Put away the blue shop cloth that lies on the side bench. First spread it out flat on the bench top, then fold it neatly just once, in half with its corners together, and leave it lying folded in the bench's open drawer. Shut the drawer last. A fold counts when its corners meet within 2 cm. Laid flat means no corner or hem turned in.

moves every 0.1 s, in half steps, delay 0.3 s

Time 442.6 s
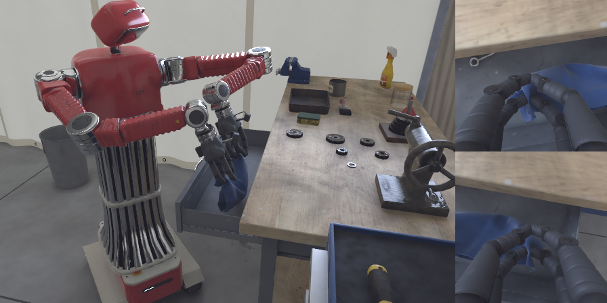C527 R503649496541591499498500400000t518496648i518506649m482504646r482487647e398611494 L514649539538591484460500408000t518505647i518495648m482490647r482505648e534583618

hold
hold
hold
hold
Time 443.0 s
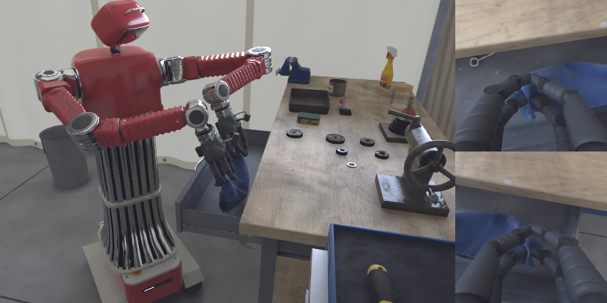C527 R503649496541591499498500400000t518496648i518506649m482504646r482487647e398611494 L514649539537591484460500408000t518505647i518495648m482490647r482505648e534583618

hold
hold
hold
hold
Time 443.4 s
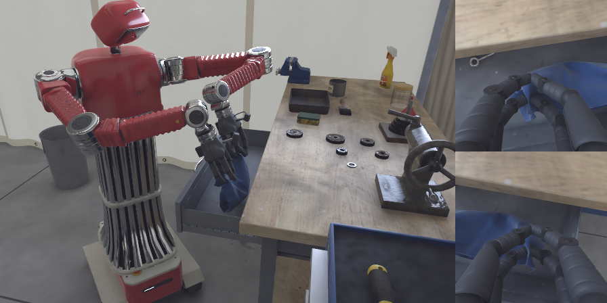C527 R503649496541591499498500400000t518496648i518506649m482504646r482487647e398611494 L514649539537591484460500408000t518505647i518495648m482490647r482505648e534583618

hold
hold
hold
hold
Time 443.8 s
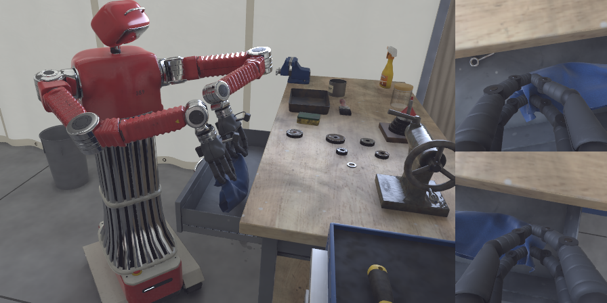C527 R503649496541591499498500400000t518496648i518506649m482504646r482487647e398611494 L514649539537591484460500408000t518505647i518495648m482490647r482505648e534583618

hold
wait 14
R513498498 L513500498499500497500
R532498493501500498500 L530500493e500500506
R545500491499500496500 L545502491499500496500e501496511
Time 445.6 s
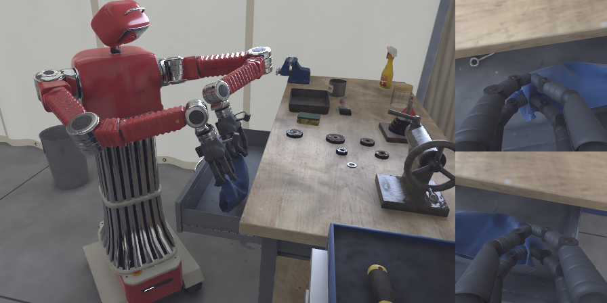C527 R503649496541591499498500400000t518496648i518506649m482504646r482487647e398611494 L514649539537591484460500408000t518505647i518495648m482490647r482505648e534583618

R547506490500500494500 L549504491497500495500
R534518492499500496500 L534518492
R518532497 L517534499
R499542502499500502500 L499540502501500503500
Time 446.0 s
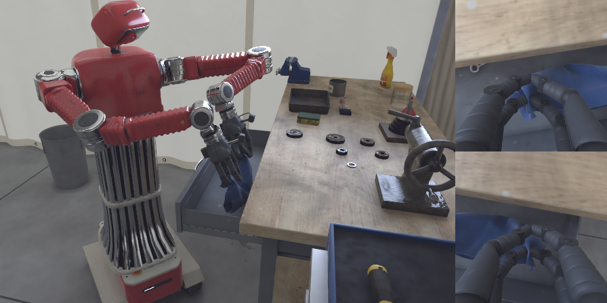C527 R509650495542591499498500400000t518496648i518506649m482504646r482487647e403610497 L519650538539591483460500408000t518505647i518495648m482490647r482505648e534583619

R486540504500500506500 L486540504503500505500
R472536508499500510500 L473536506503500509500
R463534511500500515500e488510492 L463534509506500514500
R461530511501500517500 L459530510507500517500
